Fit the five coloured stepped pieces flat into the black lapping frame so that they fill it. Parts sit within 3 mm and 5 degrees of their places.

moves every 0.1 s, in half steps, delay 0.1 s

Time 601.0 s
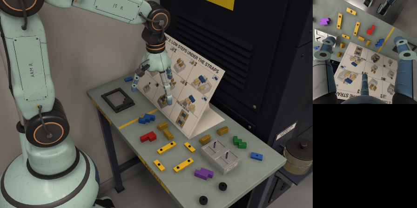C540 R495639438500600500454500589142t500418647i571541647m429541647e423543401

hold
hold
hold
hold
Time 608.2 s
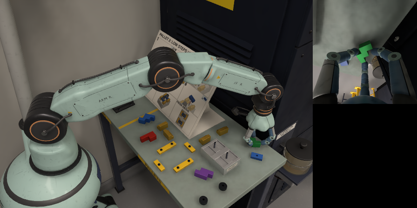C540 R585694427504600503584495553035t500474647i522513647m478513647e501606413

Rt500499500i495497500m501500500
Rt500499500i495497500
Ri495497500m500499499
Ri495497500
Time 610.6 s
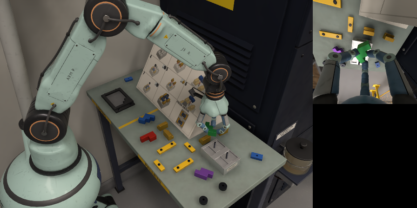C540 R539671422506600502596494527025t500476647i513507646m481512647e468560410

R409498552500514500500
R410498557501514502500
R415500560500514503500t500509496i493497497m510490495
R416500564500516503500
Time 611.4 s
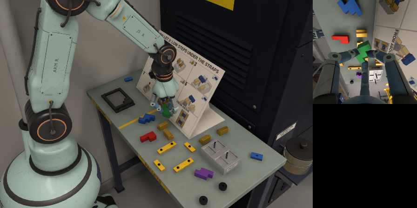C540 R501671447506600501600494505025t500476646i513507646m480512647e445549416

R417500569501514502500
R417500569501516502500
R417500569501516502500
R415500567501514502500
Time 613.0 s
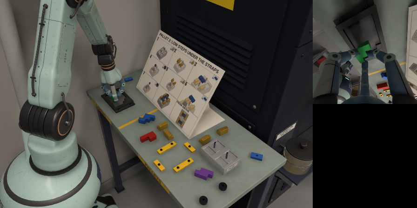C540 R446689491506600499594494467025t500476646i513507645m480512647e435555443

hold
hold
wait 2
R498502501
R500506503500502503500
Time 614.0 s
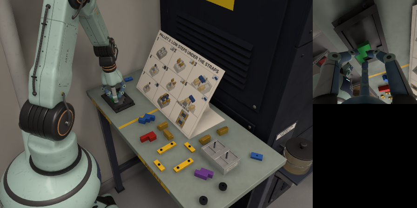C540 R446691491504600499594496465025t500476646i513507646m480512647e436557445

R500508500i496498499m511490494
R499504498
R498502497
R498502497
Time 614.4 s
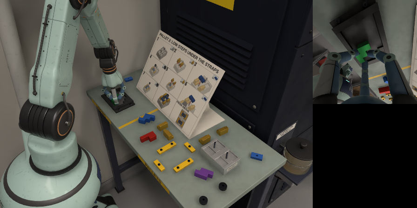C540 R446693491504600499594496465025t500476646i513507646m480512647e436558446

hold
R497500500
hold
hold
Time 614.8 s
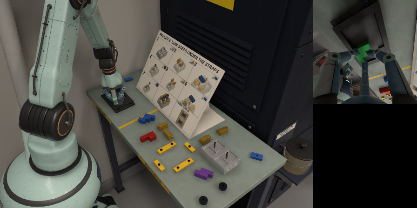C540 R445693491504600499594495465025t500476646i513507646m480512647e436558447

R500500500t500507498i497498499m508492496
Rt500502500i499499500m503497499
Rt500499500i501501500m499501500
Rt500497500i503502500m497501500
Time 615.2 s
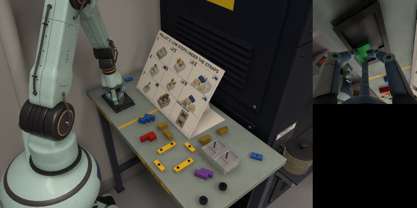C540 R445693491504600499594495465026t500476646i514508647m480512647e436558447

Rt500495500i504503500m496502500
Rt500491500i512507500m493503500
Rt500494500m495502500
Rt500494501
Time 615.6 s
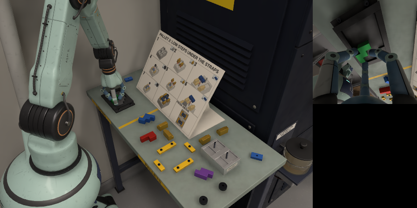C540 R445693491504600499594496465036t500471646i519511647m476515647e436558447

hold
hold
R500486500t500497500
R503472498
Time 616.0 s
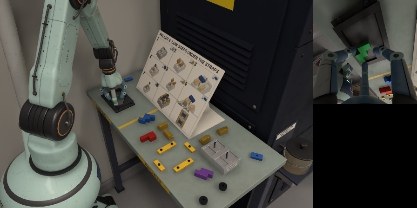C540 R445693491504600499594496465047t500467647i526515647m473516647e436558446

R519458485501498502500t500502500
R540454470t500504500
R560464457500498503500
R572480446500498503500t500502500
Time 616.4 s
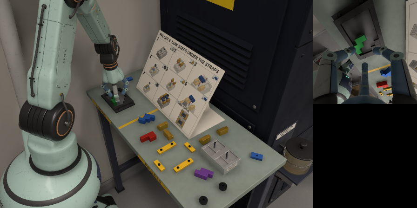C540 R449685488504600500594497466047t500467647i527515647m473516647e436553438

R578492441501496502500
R581500441
R579506442498498501500
R573510447498498501500
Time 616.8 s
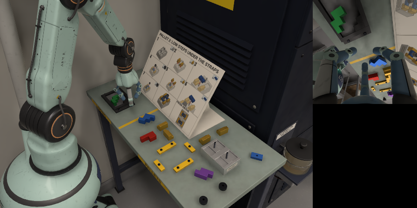C540 R466683475502600501595499468046t500469647i527515647m473516647e440551430

R559516456498496501500
R545524464
R525524480
R511520491
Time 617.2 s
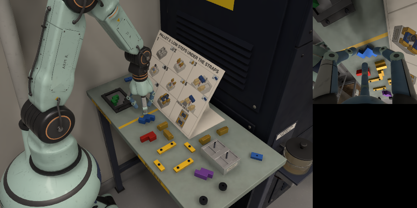C540 R479686465500600500595500470046t500469647i527515647m473516647e447553428

R502512499
hold
hold
R500500500
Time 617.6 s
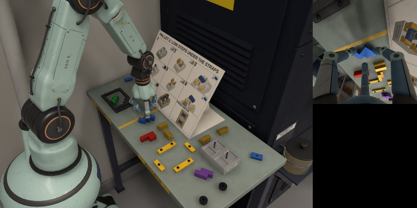C540 R480689464500600500595500470046t500469647i527515647m473516647e449554429

hold
hold
R502510499
R503518498
R503522498501502502500
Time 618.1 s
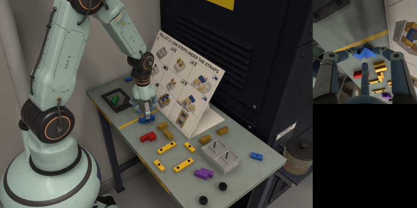C540 R480690464500600500595500470046t500469647i527515647m473516647e449555430

R503522498
R500518497
R499516498
hold
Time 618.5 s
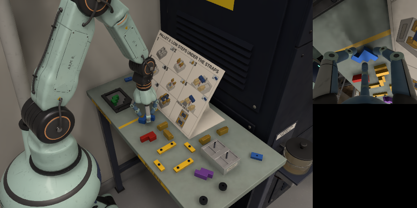C540 R481695464500600501595501469046t500469647i527515647m473516647e452557432

R500502500
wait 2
Rt500505500i495497500m505497500
hold
Rt500505500i495497500m505497500
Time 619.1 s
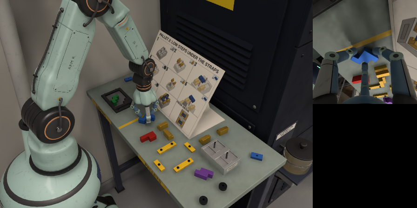C540 R481695464500600501595500469040t500472647i524514647m475514647e453557433

Rt500505500i495497500m505497500
Rt500505500i495497500m505497500
Rt500505500i499500499m501500499
Rt500505500
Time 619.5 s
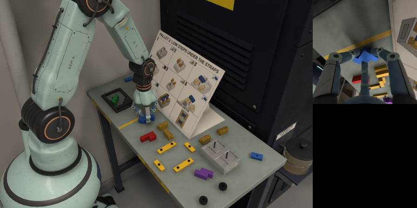C540 R481695464500600501595500469030t500478647i521511647m478512648e453557433

Rt500505500i500501499
Rt500505500
Rt500501499i497498499m503498499
Rt500503498i492495497m507496497
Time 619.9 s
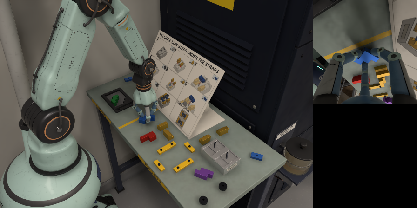C540 R481695464500600501595500469028t500484647i522513647m478513647e453557433

Rt500506496i488493495m512493495
Rt500507496i488494495m512494495
Rt500507497
hold
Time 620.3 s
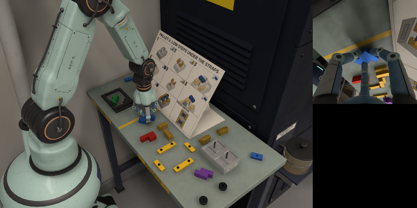C540 R481695464500600501595500469025t500484645i520511646m479511646e453557433

hold
R500482500i488496495
R498462501500498500500
R490444510500486497500
R479436522499474498500
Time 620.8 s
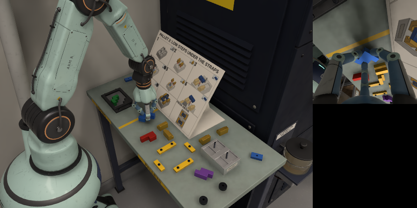C540 R480691464500600501595500470025t500484646i520511646m479511646e450555430

R463446540500468500500
R448466554500464500500
R440482563500462500500m512496495
R437492565501460502500
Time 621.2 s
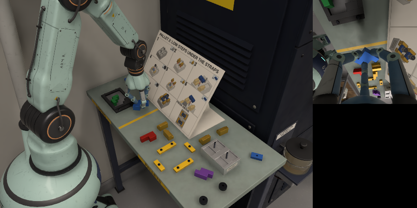C540 R473680472501600501600499492025t500484646i520511646m479511646e442551427

R437498565501462502500
R437500565501462502500
R437502565501462502500
R439502564503462500500
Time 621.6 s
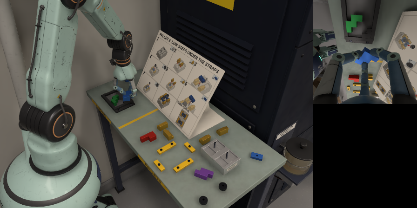C540 R459679486501600501598499521025t500485645i520511646m479511646e438552433

R439506564503462500500
R439510561501462502500
R448516554501468502500
R460522542501474502500
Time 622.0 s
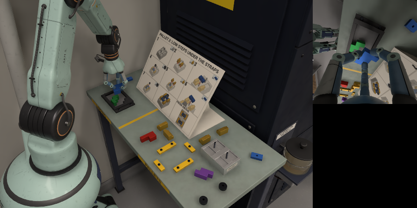C540 R446680500501600502588499548025t500485645i520511646m479511646e435555442

R476526524501484502500t500505498m512497496
R490524510
R498514501503498500500
hold
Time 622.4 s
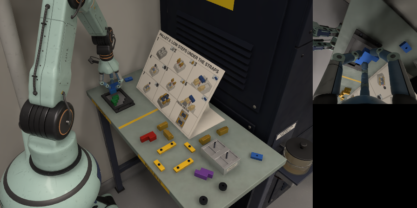C540 R440685506500600502581499559025t500485646i520511646m479512646e433558448

R500500500500500500500
hold
R500500500
hold
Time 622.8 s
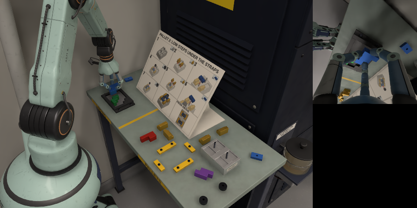C540 R440686506500600502581498559025t500485646i520511646m479512646e434559449

Rt500504498i487496495m513496495
hold
hold
R499504498498500497500
R497508500496500495500
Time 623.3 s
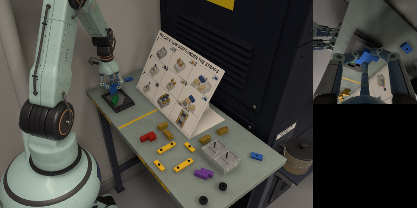C540 R440686506500600502581498559025t500485645i520511646m480512646e434559449

R497510500495500497500
R499510498496500498500
R499510498
R500510500
